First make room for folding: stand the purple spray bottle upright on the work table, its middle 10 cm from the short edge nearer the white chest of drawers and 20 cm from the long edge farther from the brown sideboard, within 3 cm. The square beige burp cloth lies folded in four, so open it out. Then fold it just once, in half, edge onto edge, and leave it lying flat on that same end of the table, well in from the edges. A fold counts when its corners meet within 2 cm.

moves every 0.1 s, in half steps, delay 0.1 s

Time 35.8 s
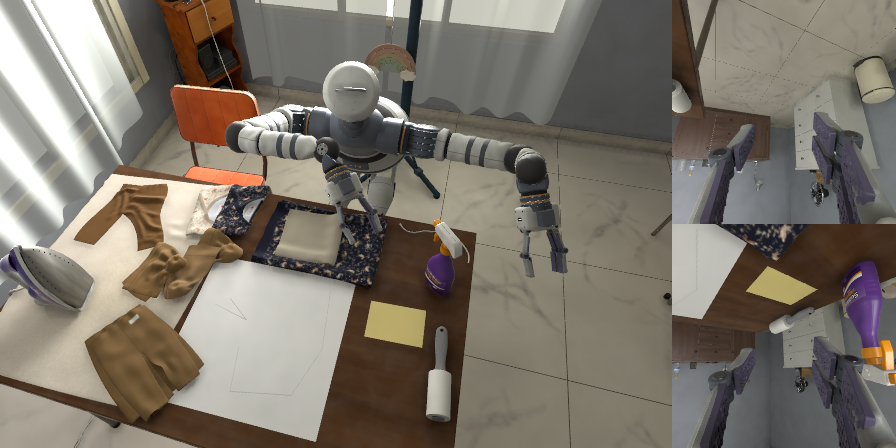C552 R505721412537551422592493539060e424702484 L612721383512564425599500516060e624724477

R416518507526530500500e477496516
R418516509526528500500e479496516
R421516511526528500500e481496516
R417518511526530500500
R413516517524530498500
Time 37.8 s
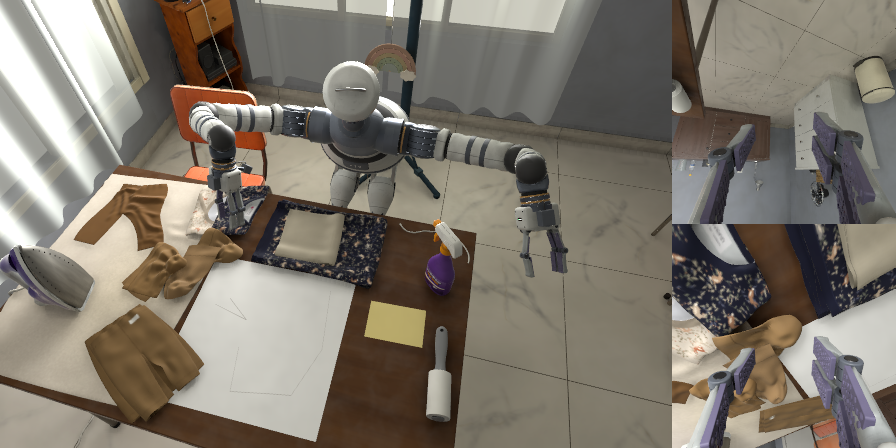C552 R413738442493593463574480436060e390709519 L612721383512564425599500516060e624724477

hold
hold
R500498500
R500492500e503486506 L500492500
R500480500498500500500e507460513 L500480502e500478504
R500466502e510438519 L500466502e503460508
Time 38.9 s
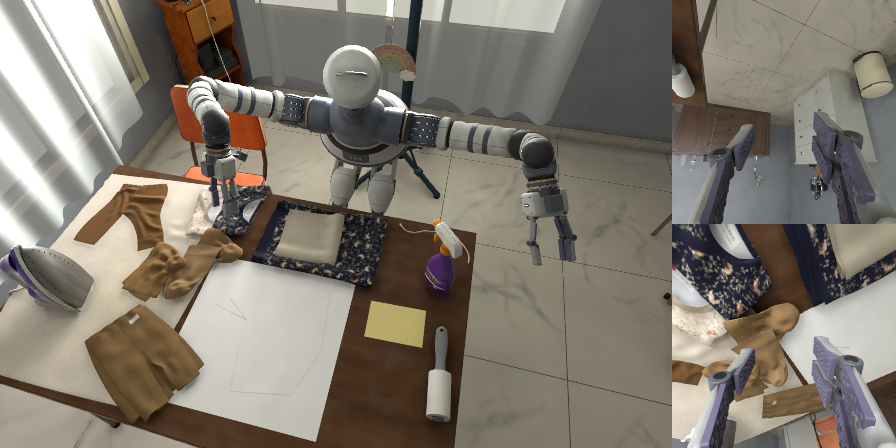C552 R412724442492593463574481435060e394689524 L612707383512564424599500516060e623710478

R502456500498500500500e509444509 L500456500e501448508
R502454500e511442509 L500454500e501446508
R500452500e513440509 L500452502e501446508
R498454500e513440509 L500454502e501446510
R500458502e515438511 L500458500e501446512
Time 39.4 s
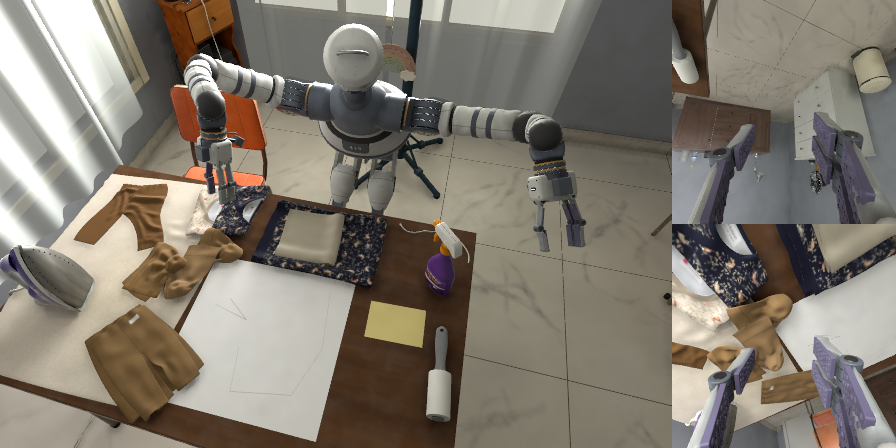C552 R412711442492592463574481436060e397673527 L612695384512564424599500516060e623696480

R500460500e519434510 L500460500e501444512
R500468500e523430510 L500468500e501444514
R500480498e521436508 L500480498e503450514
R500494498502500500500e514462501 L500496496502500500500e501470508
R498506498e506490497 L500506498
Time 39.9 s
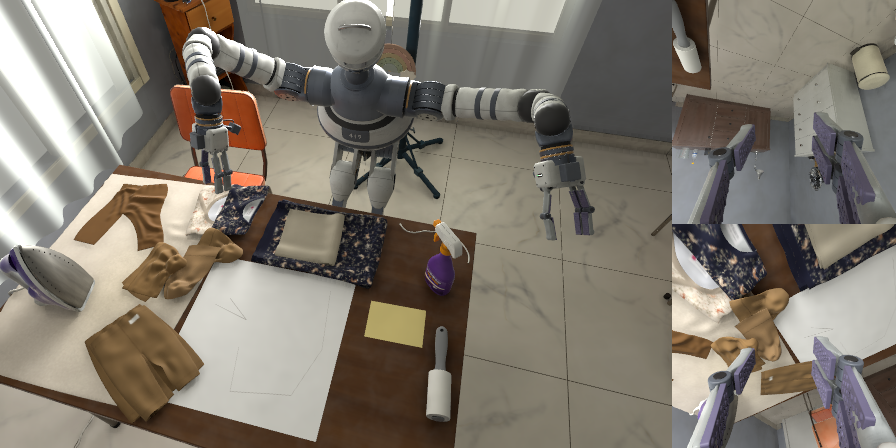C552 R412702442492592463574481436060e402656529 L612685383512564424599500516060e623681483

hold
hold
L500496502
R500498502500500500476 L498500500500500500476
R500502504502502500500 L481500514502506498500
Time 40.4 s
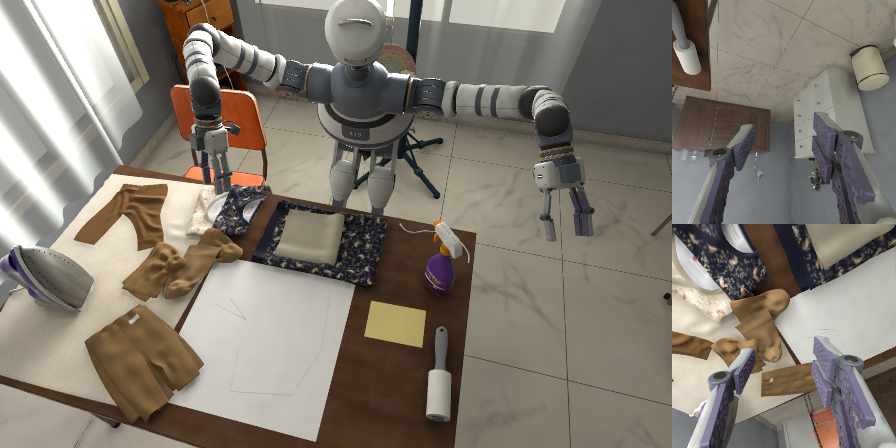C552 R412703442492593464574481435060e403654529 L612686383512565425599500516060e623680483

R497506508502504498500e492508501 L457498534506512497500
R495510512504504498500e486514503 L434498552510518495500e506516501
R495514514504504498500e486514503 L421500561514524495500e502518496
R493516515506504497500e488514503 L415502567513526493500e499512494
R493516517506504497500e488516503 L413500568513526493500e495504490
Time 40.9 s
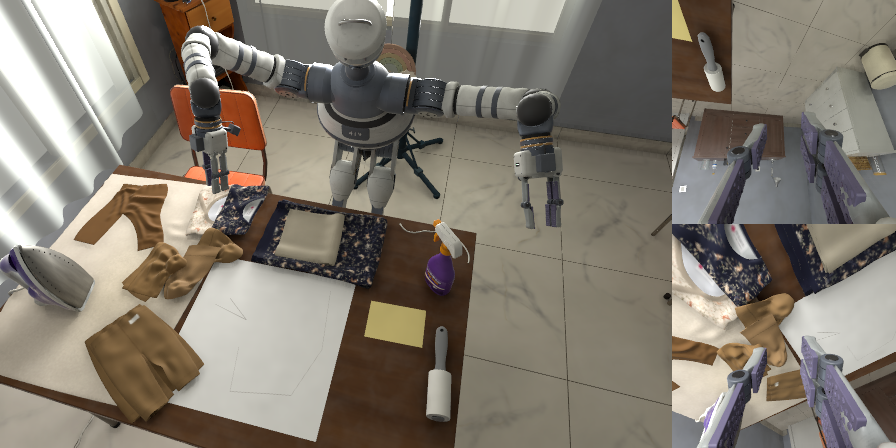C552 R411705444492594466572482433036e401657529 L599686393505568427600496503036e624683484

R492518519506504497500e486518503 L412500570516526495500e491498485
R492520519508506497500e484522501 L411500568516526495500
R492518519508506497500e482526502 L411504564515526493500
R492522521508506497500e482528502 L409508562515526493500
R492524521508506495500e482528504 L405514558515524493500
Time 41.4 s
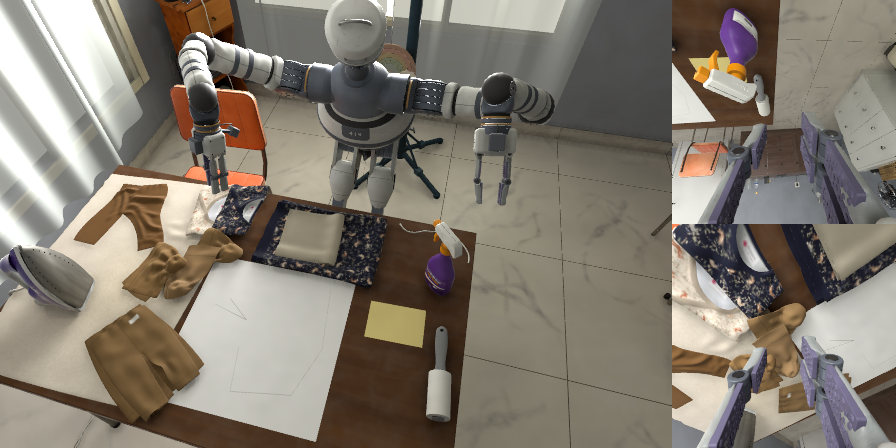C552 R409710449493596473568485428036e396662530 L575687411495576435597490480036e622682481

R492522521508506497500e484526503 L404518552517522491500
R492522521508506497500e486526501 L402522549519522490500
R492522519508506497500e488522503 L402526547519522490500
R494520519508506495500 L402528547517522491500
R496518520508508495500 L399526545517522490500
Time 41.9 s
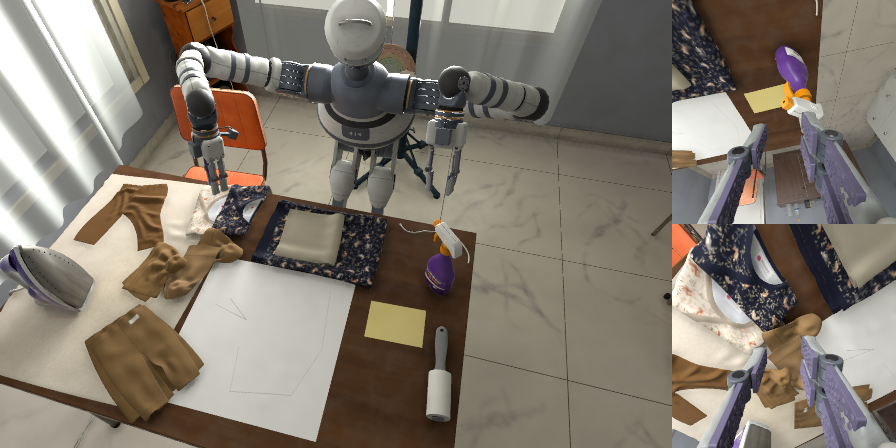C552 R407716455494598480563488424036e392669531 L550692425490585449590486459036e613673473

R496520520508506497500 L401526545517522490500e430470460
R494520519508506497500 L401528545517522490500e424476458
R495520516508506497500 L403530542517520491500
R498520518506504497500 L401530543517520492500
R498522518506502497500 L403538540515520493500
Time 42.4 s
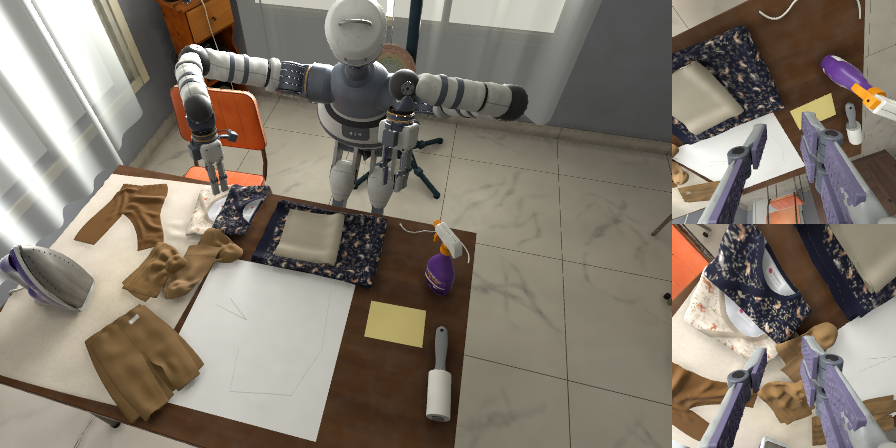C552 R406722460496599487558491419036e391671533 L523699436491593464579484441036e593664463

R496518518506502497500 L405544538516518495500
R497518516506502497500 L407550536516514495500
R499518516506504499500 L407554534514514495500
R499516514506504499500 L406554532514514497500e408516482
R501516514506502497500 L410554532514514497500e408524486
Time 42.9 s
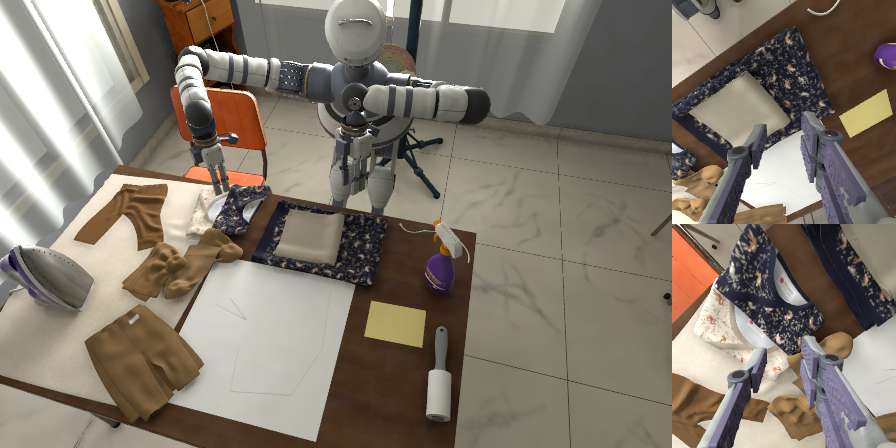C552 R405727465498600492556495417036e389674535 L498711446494598479568488428036e568661457

R501516514504502498500 L410556532514514497500e407530490
R499514514504502498500 L411556534514514495500e405536496
R501512512504502498500 L413560534514512497500
R501514510506502497500 L420566529512512497500
R501510508504502500500 L434566524510510499500
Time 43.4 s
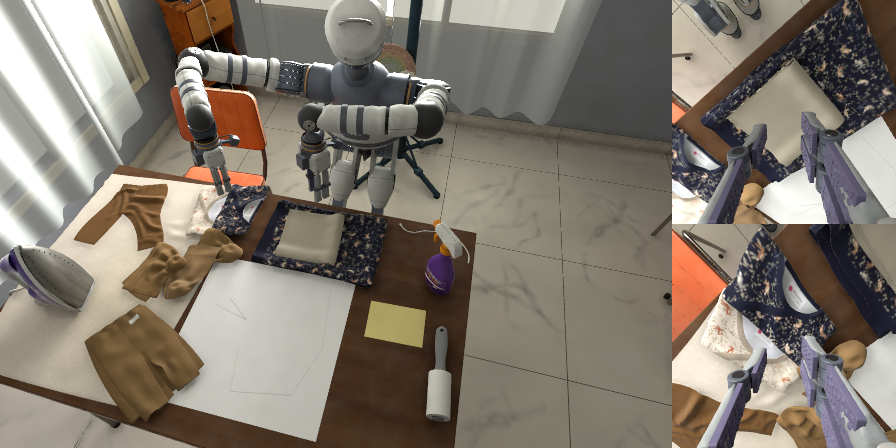C552 R405731468499600496554497416036e389675536 L474727454499600493558495419036e542669455

R501510510504502500500 L448568521508506499500
R501510510 L463560515504504502500e462544501
R501510508502502498500 L471550511504504502500e472540500
R500506504 L482530506
R500502502502500500500 L492512503
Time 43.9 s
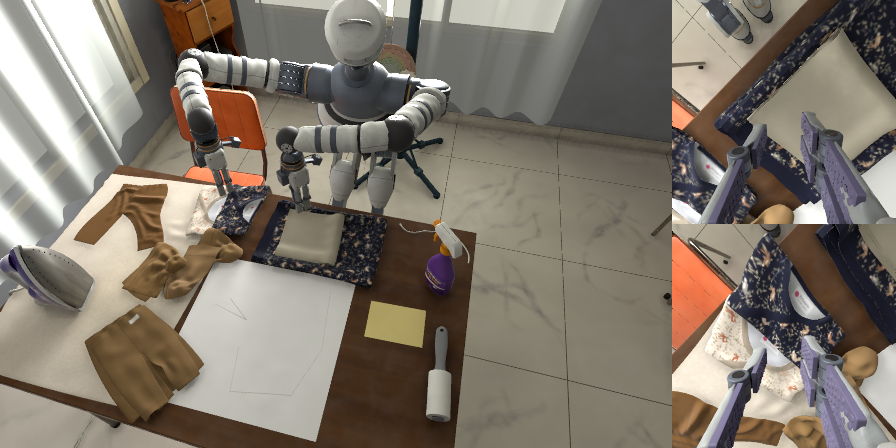C552 R405734471500600499553499415036e388677537 L461743459500600500553500415036e528680457

hold
L500500500
hold
hold
L500526500
L500552500
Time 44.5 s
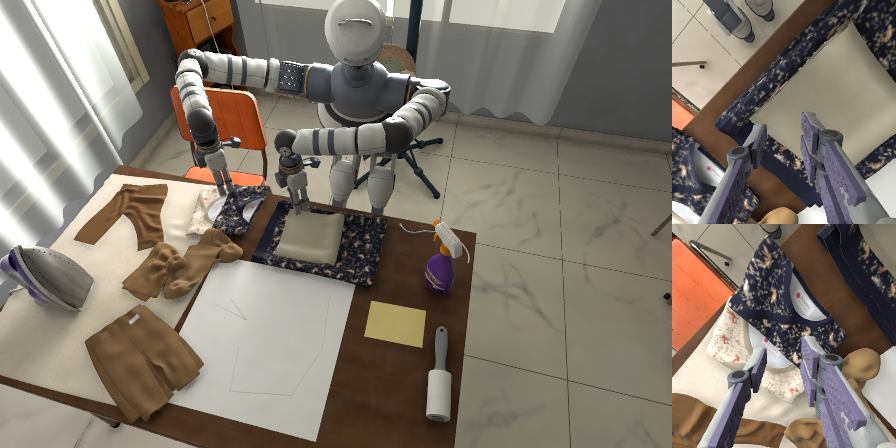C552 R405735471500600500553500415036e388676536 L460744459500600500553500415036e528681457

L498556500
L500546500
L500526500
L500510500
hold
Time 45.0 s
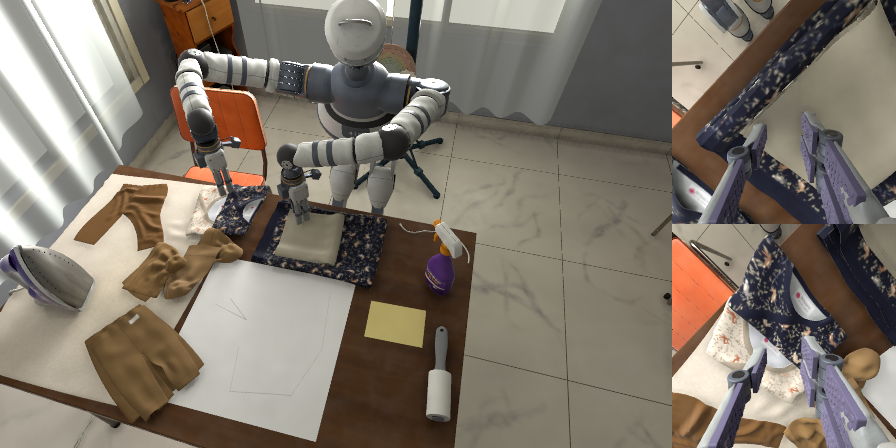C552 R405735471500600500553500415036e388676536 L460756459500600500553500415036e527686456

hold
hold
L500504500
L500508500
L500512500
L500512500
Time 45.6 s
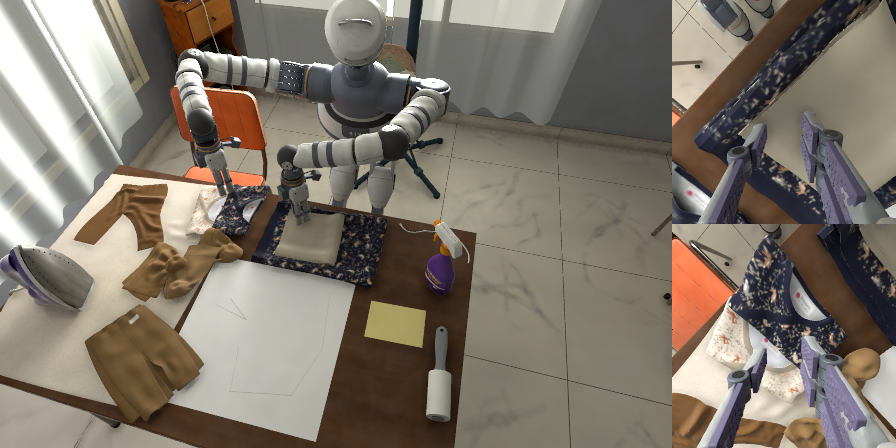C552 R405735471500600500553500415036e388676536 L460757459500600500553500415036e526687456

L500512500e500512498
L500510500e500512498
L500512500
L500512500
L500498500
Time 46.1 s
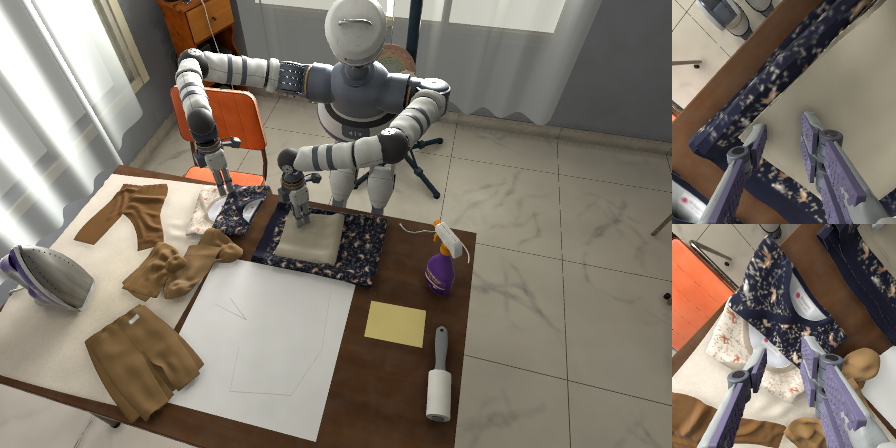C552 R405734471500600500553500415036e388676536 L460760459500600500553500415036e526689456

hold
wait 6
L500502500
hold
hold
hold
